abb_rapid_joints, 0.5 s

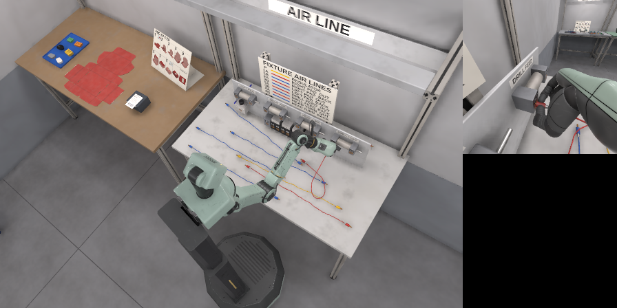R joints -4 30 95 -33 -87 86, 784 -56 185, 56 10 -83, 18 -98 0, 0, tips 20 42 128, 24 67 131, 8 54 75, -14 52 67. Torso joints 698. Base. Camera -129 -599 1925, 24 46 -86, 73 -67 -15
MoveAbsJ [-4.2,30.2,94.6,-33.5,-87.4,85.6], vmax, fine, tool0;
g_MoveTo 0.0;
Set_thumb [20.4,42.3,128.2];
Set_index [24.4,67.2,131.4];
Set_middle [8.2,54.0,75.3];
Set_ring [-13.7,51.9,67.2];
Set_torso [697.7];
Set_base [0.0,0.0,0.0];

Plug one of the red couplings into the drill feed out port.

MoveAbsJ [-4.3,31.7,91.6,-33.5,-86.3,86.5], vmax, fine, tool0;
g_MoveTo 0.4;
Set_thumb [25.0,65.4,114.1];
Set_index [29.4,44.3,114.4];
Set_middle [8.1,54.0,75.2];
Set_ring [-13.6,52.0,67.2];
Set_base [-0.4,0.0,0.0];
